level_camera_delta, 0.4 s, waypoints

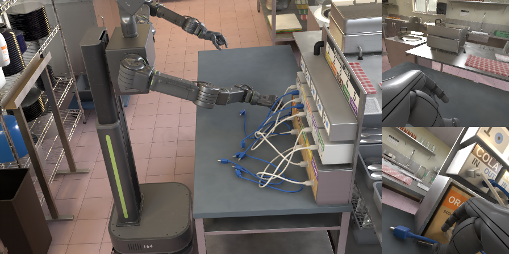R 311 1109 1766, 58 81 3, 76 -53 -37, 12, tips 12 22 104, 12 57 105, 5 36 63, -8 34 55, -17 33 50. L 82 946 2145, 45 69 -56, -78 0 -63, 17, tips 13 -19 104, 13 -60 105, 6 -37 62, -8 -33 56, -18 -33 50. Base. Camera 1178, -5 55 83, 100 9 0

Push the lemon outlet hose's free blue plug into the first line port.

R510508499500500500501t500500500i500500500m499500500r500500499l500500500 L500500500500500500499t500499500i500500500m499500500r500500500l500500500 B500500500
